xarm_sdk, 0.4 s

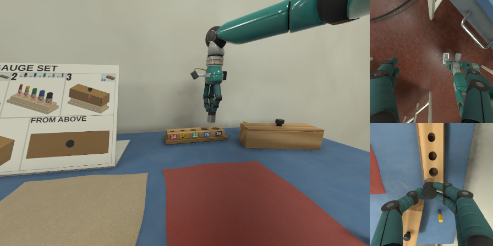R 477 -526 982, 1 1 -100, 82 -57 0, 18, tips 0 -23 145, 12 11 146, -12 12 146. L 301 364 917, 0 0 -100, 0 -100 0, 126, tips 0 75 145, 12 -74 147, -12 -74 147. Base. Head -46 14. Camera 172 -67 1063, 67 -70 -25, -72 -70 0
right.set_servo_cartesian([476.6, -526.4, 982.4, 179.8, -1.1, 55.5])
right.set_gripper_position(120)
right.move_thumb(0.0, -23.1, 144.6)
right.move_index(11.5, 11.3, 145.8)
right.move_middle(-11.5, 12.2, 146.1)
left.set_servo_cartesian([301.1, 363.6, 916.5, -180.0, 0.0, 0.0])
left.set_gripper_position(850)
left.move_thumb(0.0, 75.1, 145.4)
left.move_index(11.5, -74.1, 146.5)
left.move_middle(-11.5, -74.1, 146.5)
base.move(0.0, 0.0, 0.0)
head.move(-45.9, 14.4)

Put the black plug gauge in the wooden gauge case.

right.set_servo_cartesian([474.2, -553.9, 983.0, 179.4, -0.9, 55.5])
right.set_gripper_position(22)
right.move_thumb(0.0, -5.5, 137.9)
right.move_index(11.5, -1.0, 140.4)
right.move_middle(-11.5, -1.1, 140.6)
left.set_servo_cartesian([301.0, 363.8, 916.5, -180.0, 0.0, 0.0])
base.move(-0.2, -0.1, 0.0)
